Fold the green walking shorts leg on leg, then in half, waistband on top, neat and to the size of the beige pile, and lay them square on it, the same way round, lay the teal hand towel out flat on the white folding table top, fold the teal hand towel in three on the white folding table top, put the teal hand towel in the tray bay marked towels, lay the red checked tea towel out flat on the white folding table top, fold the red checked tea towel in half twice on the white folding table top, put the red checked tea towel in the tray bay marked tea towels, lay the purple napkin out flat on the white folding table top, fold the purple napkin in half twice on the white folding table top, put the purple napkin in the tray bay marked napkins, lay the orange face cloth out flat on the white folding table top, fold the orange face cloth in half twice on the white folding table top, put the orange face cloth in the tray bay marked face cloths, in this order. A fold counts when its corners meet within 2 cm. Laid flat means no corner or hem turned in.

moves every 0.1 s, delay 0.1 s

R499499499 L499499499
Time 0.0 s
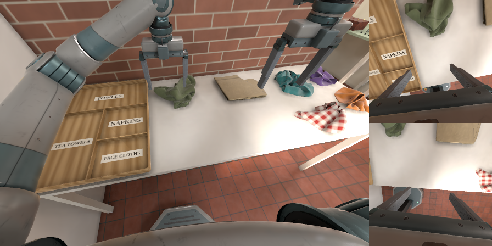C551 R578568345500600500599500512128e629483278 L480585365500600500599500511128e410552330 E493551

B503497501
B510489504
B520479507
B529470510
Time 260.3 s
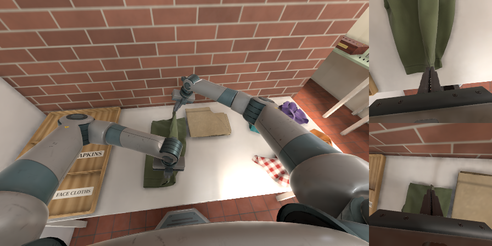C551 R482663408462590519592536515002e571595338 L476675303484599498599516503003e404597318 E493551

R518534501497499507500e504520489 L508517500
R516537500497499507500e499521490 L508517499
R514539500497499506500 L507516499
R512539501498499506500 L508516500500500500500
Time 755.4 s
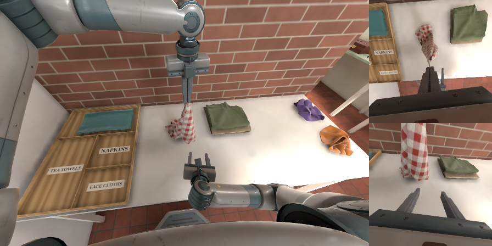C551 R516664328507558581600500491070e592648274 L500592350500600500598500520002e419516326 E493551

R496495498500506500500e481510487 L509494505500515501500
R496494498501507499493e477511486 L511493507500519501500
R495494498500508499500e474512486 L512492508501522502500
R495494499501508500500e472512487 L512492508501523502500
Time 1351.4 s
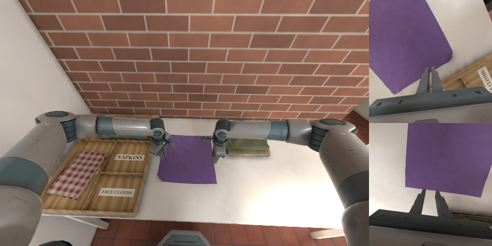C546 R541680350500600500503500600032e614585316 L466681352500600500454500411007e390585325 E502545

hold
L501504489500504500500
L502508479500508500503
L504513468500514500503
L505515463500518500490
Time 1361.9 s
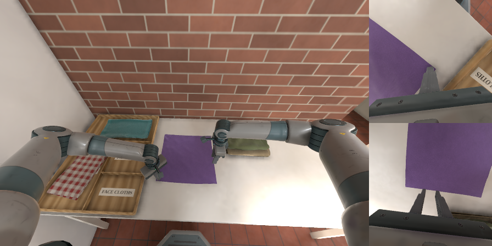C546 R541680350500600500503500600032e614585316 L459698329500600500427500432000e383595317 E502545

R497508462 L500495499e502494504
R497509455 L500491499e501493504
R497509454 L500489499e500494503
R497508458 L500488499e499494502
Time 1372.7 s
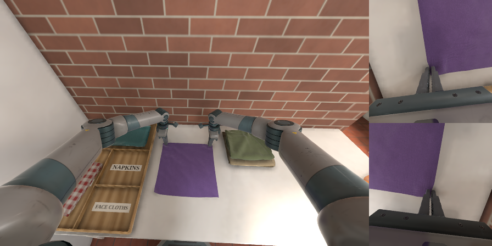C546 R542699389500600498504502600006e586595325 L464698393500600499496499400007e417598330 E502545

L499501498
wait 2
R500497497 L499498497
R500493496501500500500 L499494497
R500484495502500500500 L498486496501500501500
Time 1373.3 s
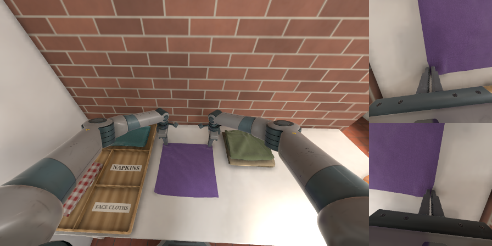C546 R542699389500600498504502600005e586596325 L464699392500600499496499400007e417597330 E502545

R500475493502500500495 L498477495502500500500
R500465490503500500500 L500467490503500500495
R499460486503500500500 L502461484503500500500
R498457481504500500500 L502457478504500500500
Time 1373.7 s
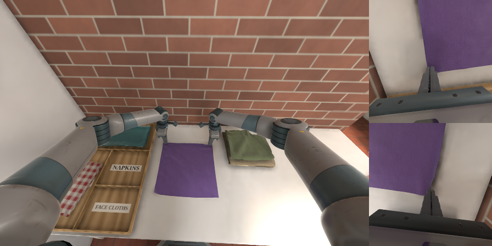C546 R542693387500600501504499600001e592592324 L464693391500600501496501400000e412594330 E502545

R497455476504500500500e530475497 L502456475505500500500
R498457469505500500500e532475494 L499457469505500500500e465478496
R499458464506500499500 L498458466506500499500e465478494
R499462460507500500500 L497461461507500499500
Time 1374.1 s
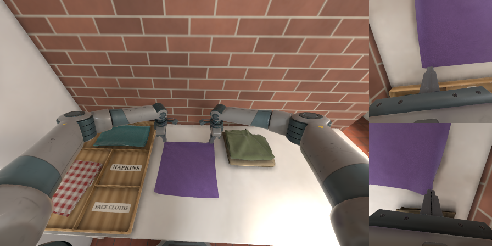C546 R542679381500600506504494600001e602584323 L464680384500600506496506400000e401587329 E502545

R499466458508500500500 L497464460508500499500
R498472462507500500500 L497472463507500500500
R498478469506500500500 L497479471506500500500
R498486481 L498488481
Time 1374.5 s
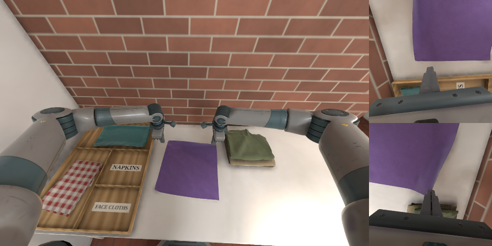C546 R541668369500599515504485599001e613578319 L463668373501599515496515401000e389581326 E502545

L498494490
hold
hold
hold
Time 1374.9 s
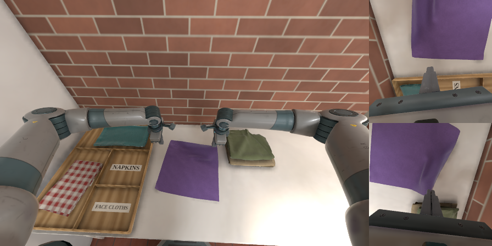C546 R541665365500598518504482598001e615577318 L463665369500598518496518402000e386580324 E502545

hold
hold
hold
hold
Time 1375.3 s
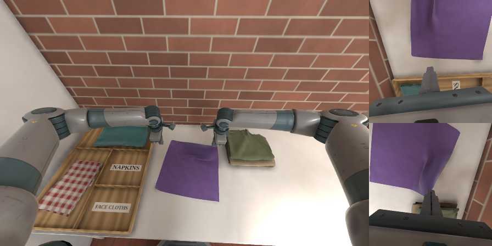C546 R541665364500598518504482598001e615576318 L463665369500598518496518402000e386580324 E502545

hold
hold
hold
hold
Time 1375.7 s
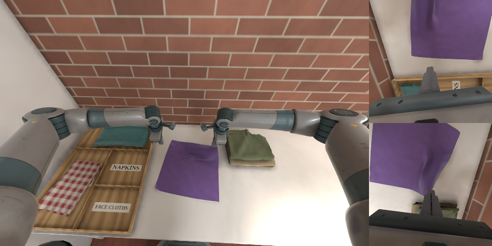C546 R541665364500598517504483598001e615577318 L463665369500598518496518402000e386580324 E502545

hold
hold
hold
hold
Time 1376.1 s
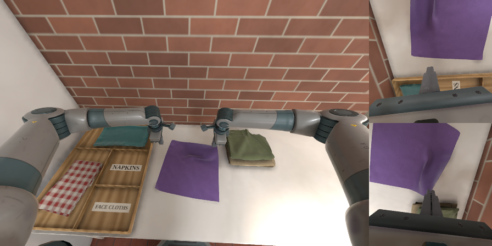C546 R541665364500598517504483598001e615577318 L463665369500598518496518402000e386580324 E502545

hold
hold
R504503503499501500500 L505500504499501500514
R509508507497502500500 L511502511497502500520
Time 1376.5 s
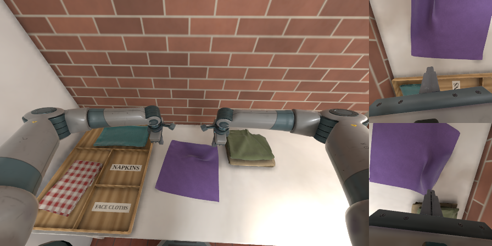C546 R541665364500598517504483598001e615577318 L463665369500598518496518402000e386580324 E502545

R514514513495503500500 L517506519495504500500
R517519517494504500500 L521510524494505500505
R518524519494505500500 L520513529494505501500
R518527520495505500500 L519515531494505501505
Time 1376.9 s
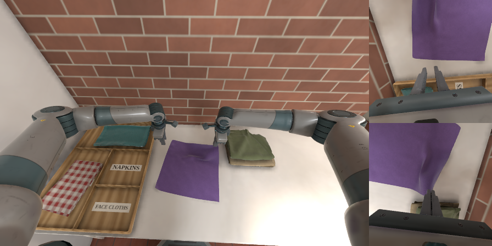C546 R544668368501599513507487599001e615578318 L467667374501599513493513401025e392581327 E502545

R515529520496504501500 L517518531495504500500
R512530520497504501500 L515521530495504500503
R511531519497504501500 L514524528496503500500
R510533518496504500500 L513526527496503501500
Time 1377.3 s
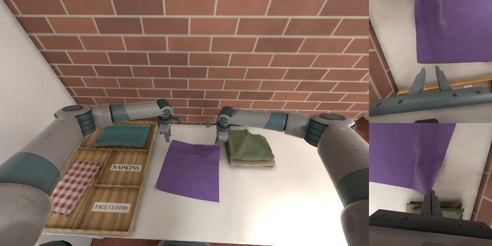C546 R549677374501600507511493599001e612582318 L472673383501600506488506401033e404584331 E502545

R509534517496504500500e475519507 L512528524496503501500
R508536516496503500500e473520507 L510528522496504501500
R506532513497503501500e475518506 L507525517
R505526509 L505520513498502500500
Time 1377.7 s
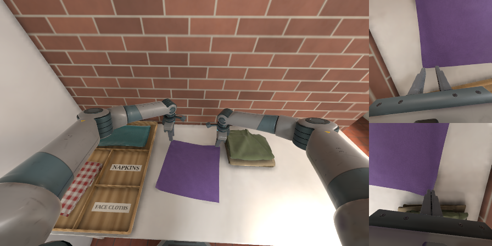C546 R552690381500600502516498599001e603590320 L477683392500600500484500401033e421590334 E502545

R503516505499501500500 L503513506
L501506502500501500500
hold
hold
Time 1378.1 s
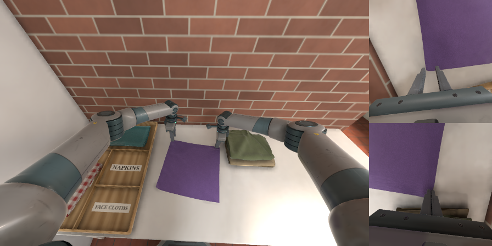C546 R553696383500600500517500599001e600592321 L478687395500600498482498402033e426592334 E502545

hold
hold
L500508501500500500504
L500517503500501500500
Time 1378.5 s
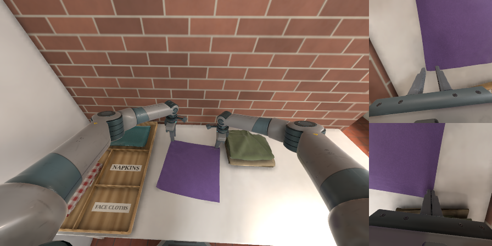C546 R553696383500600500517500599001e600592321 L478688395500600498482498402035e426592334 E502545

L499527502
L498531501
L499528499501501500500
L499520499
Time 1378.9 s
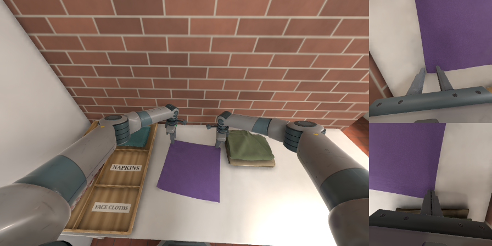C546 R553696383500600500517500599001e600592321 L477697396500600498481498402037e432597332 E502545

L501511499501501500503
L500504499
L500504498500500500495
hold
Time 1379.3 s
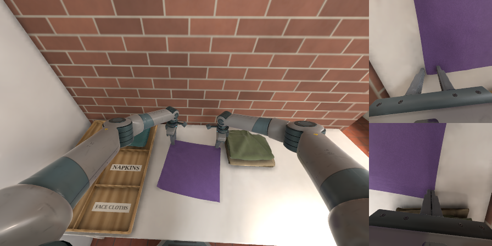C546 R553696383500600500517500599001e600592321 L478699397499600498480498402040e434599332 E502545

hold
L499504499501500500497
hold
hold
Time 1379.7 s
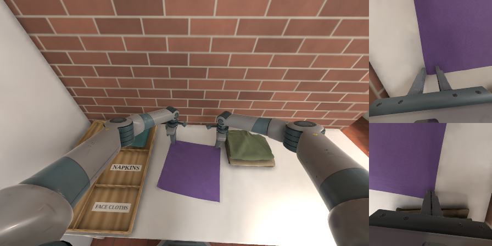C546 R553696383500600500517500599001e600592322 L478699397499600498481498402033e435599332 E502545

hold
L499504499501500500497
L500504499
hold
hold
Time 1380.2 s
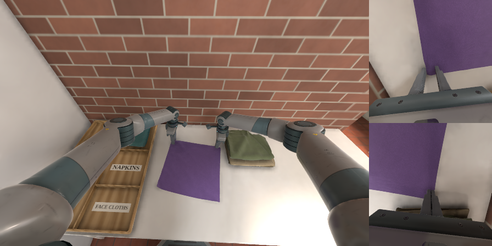C546 R553696383500600500517500599001e600592322 L478699397499600498481498402031e435599332 E502545

L500504498501500499494
hold
hold
hold
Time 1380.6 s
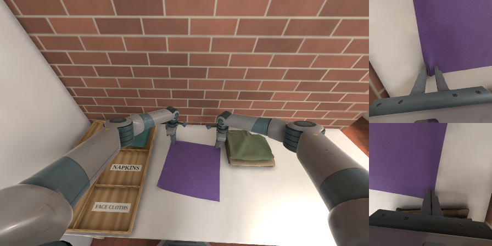C546 R553696383500600500517500599001e600592321 L478699397499600498480498402025e435599332 E502545

L499504498500500500495
hold
hold
hold
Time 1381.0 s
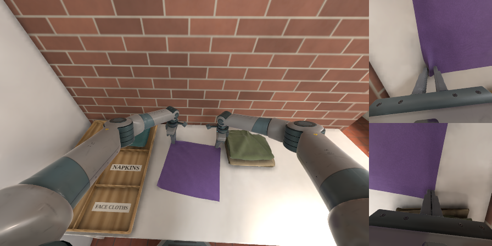C546 R553696383500600500517500599001e600592321 L478699397499600498480498402020e435599332 E502545

L499504498501500500494
hold
hold
hold
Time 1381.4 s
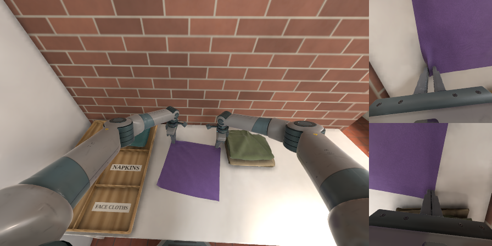C546 R553696383500600500517500599001e600592321 L478699397499600498480498402015e435599332 E502545

L499504498500500499495
L499503498
L499502498500499500497
hold
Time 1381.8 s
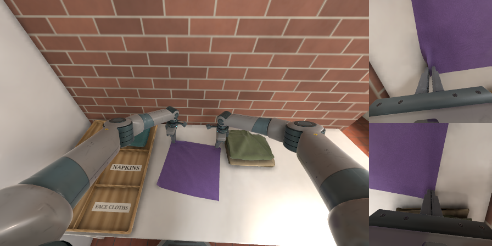C546 R553696383500600500517500599001e600592321 L478699397500600498480498402004e434599332 E502545

L499501498501500500495
hold
hold
hold
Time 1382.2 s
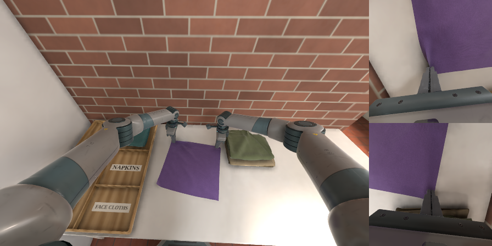C546 R553696383500600500517500599001e600592321 L478699396499600499480499402002e433599332 E502545

hold
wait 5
R499499499500501500500 L499497497e502497502
R498497499500502500500 L499493497
R498492497500503500500 L499485495501501499500
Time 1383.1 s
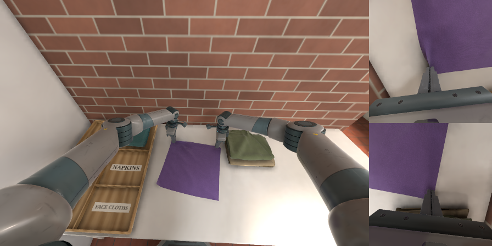C546 R553696383500600500517500598001e600592321 L478698396499600499480499402002e432598332 E502545

R498486494501503500500 L499476493502501499500
R496475489 L499467488503501499500
R495465484502501500500 L498461484503501499500
R495458479504501499500 L497457479503501499500
